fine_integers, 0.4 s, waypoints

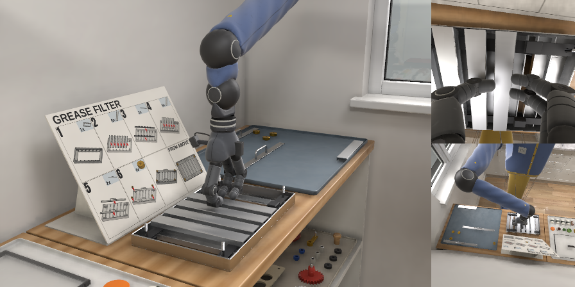R 646 65 31, 0 0 -100, 10 -99 0, 26, tips 0 -26 159, 15 23 160, -15 23 160. Base. Camera 56 973 488, 54 -80 -28, -83 -56 -1
64642,6506,3117,-31356,-1648,-48,2599,0,-2559,15867,1517,2295,16026,-1517,2287,16009,0,0,0

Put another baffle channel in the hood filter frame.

64649,6511,3320,-31377,-1675,-50,2470,0,-2662,15873,1517,2391,16027,-1517,2383,16009,0,1,1
